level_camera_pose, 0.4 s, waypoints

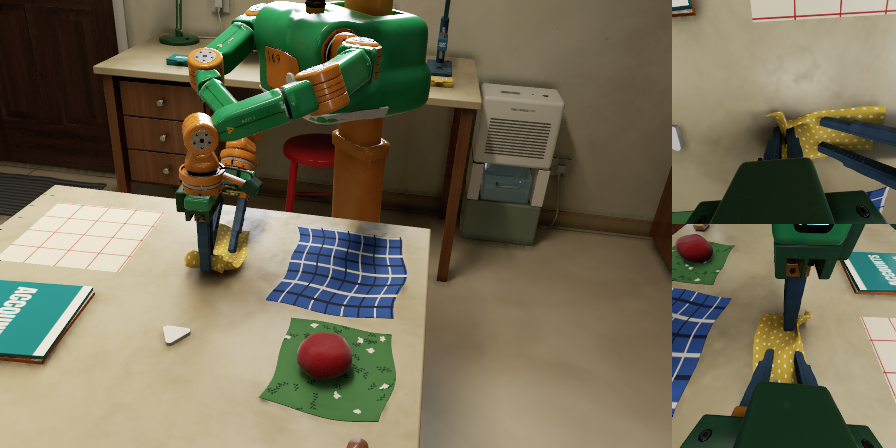R -177 567 939, -11 70 -70, -99 2 17, 29. L -192 563 877, -1 100 1, 7 -1 100, 6. Camera 583, 2 48 88, 100 -5 0
R456642485489570430401502517029 L452641469499600501507499600006

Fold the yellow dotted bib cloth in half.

R456643485489571430401502517028 L453634473499600501507499600004
